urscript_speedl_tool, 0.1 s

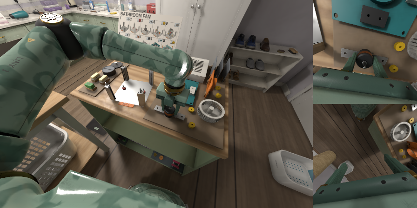R 424 151 134, 0 100 0, -72 0 70, 110. L 59 368 267, 0 100 0, 91 0 -41, 46. Base. Head 14 51. Camera 1264, 0 78 63, 100 0 0

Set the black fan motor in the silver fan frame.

speedl(in_tool([0.000, 0.000, 0.000, 0.00, 0.00, 0.00]), a=5) # right
rq_move(0) # right
speedl(in_tool([0.000, 0.000, 0.000, 0.00, 0.00, 0.00]), a=5) # left
rq_move(167) # left
set_base([0.000, 0.000, 0.00])
set_head([0.00, 0.00])
